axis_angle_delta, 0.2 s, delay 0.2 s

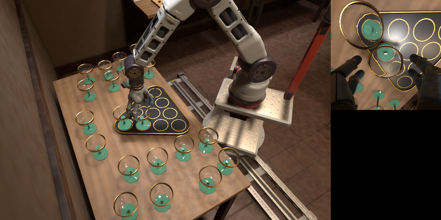R 570 -439 124, 0 0 -100, -99 14 0, 103, tips 19 -60 147, 18 59 147, -18 59 147, -18 -60 147. Base. Camera 1179 -32 927, -61 -28 -75, -39 92 -2

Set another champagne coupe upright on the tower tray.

position: 4.7 -2.3 2.7; rotation: -0.01 -0.01 1.00 12.7; gripper: 10.4; thumb: 0.0 0.0 0.0; index: 0.0 0.1 0.0; middle: 0.0 0.0 0.0; ring: 0.0 0.0 0.0
base: 0.0 0.0 0.0
